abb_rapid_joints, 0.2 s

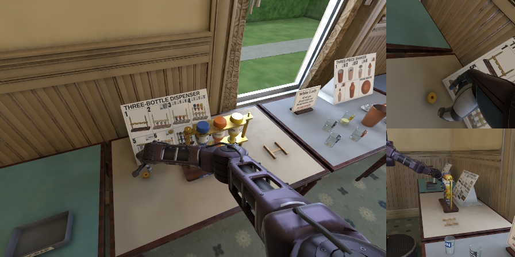R joints 59 17 -83 67 35 -48 42, 599 -9 83, 2 -5 -100, 93 36 0, 29, tips 13 11 104, 13 67 105, 5 36 62, -8 34 55, -18 33 50. Torso joints 741. Base. Head -23 43. Camera 128 -34 707, 67 -28 -68, -39 -92 0
MoveAbsJ [58.5,17.0,-82.8,66.8,35.3,-47.6,42.4], vmax, fine, tool0;
g_MoveTo 28.5;
Set_thumb [12.9,10.7,103.9];
Set_index [12.8,67.5,105.1];
Set_middle [5.4,36.2,62.3];
Set_ring [-8.4,34.0,55.5];
Set_little [-17.7,32.7,50.1];
Set_torso [741.1];
Set_base [0.0,0.0,0.0];
Set_head [-22.8,43.1];

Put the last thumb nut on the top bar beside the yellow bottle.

MoveAbsJ [55.9,12.2,-82.0,55.6,37.2,-40.4,40.1], vmax, fine, tool0;
g_MoveTo 28.4;
Set_thumb [13.0,10.5,103.9];
Set_index [12.8,68.0,105.1];
Set_middle [5.4,36.2,62.4];
Set_ring [-8.4,34.1,55.0];
Set_little [-17.5,32.6,50.1];
Set_base [0.1,-0.2,0.0];
